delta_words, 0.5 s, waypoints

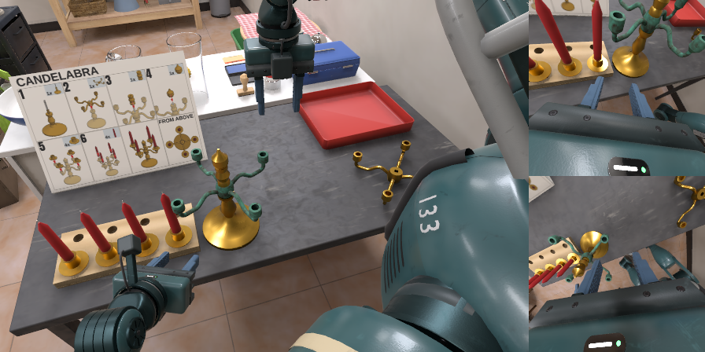R 17 338 520, 0 100 0, 99 0 11, 54. L -170 522 305, 11 57 81, 99 0 -14, 46. Base. Camera 635, -2 71 70, 100 3 0

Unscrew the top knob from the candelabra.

R left 90 down 4 near 44 cw 9 close 1 L right 100 up 44 away 17 cw 8 close 1
